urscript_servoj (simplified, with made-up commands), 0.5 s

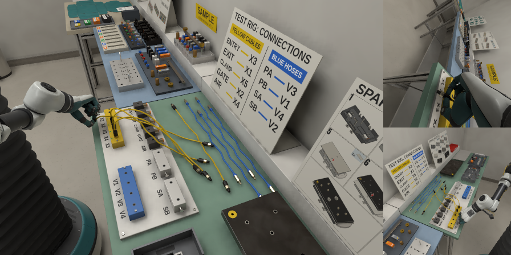R joints -56 47 126 -24 -35 30, 239 -371 894, 21 -46 -86, 91 42 0, 1, tips 18 35 106, 19 58 108, 7 44 64, -10 41 57, -22 41 52. Torso joints 446. Base. Camera -312 -964 1480, 71 29 -64, 38 -92 0
servoj([-0.9851, 0.8260, 2.1996, -0.4238, -0.6071, 0.5200])
rq_move(253)
set_thumb([0.018, 0.035, 0.106])
set_index([0.019, 0.058, 0.108])
set_middle([0.007, 0.044, 0.064])
set_ring([-0.010, 0.041, 0.057])
set_little([-0.022, 0.041, 0.052])
set_torso([0.446])
set_base([0.000, 0.000, 0.0000])

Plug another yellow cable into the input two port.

servoj([-0.8739, 0.5240, 2.1642, -0.6765, -0.5936, 0.3409])
rq_move(254)
set_thumb([0.020, 0.056, 0.092])
set_index([0.023, 0.037, 0.093])
set_middle([0.007, 0.045, 0.062])
set_ring([-0.010, 0.044, 0.055])
set_little([-0.021, 0.041, 0.051])
set_base([0.000, 0.000, 0.0001])
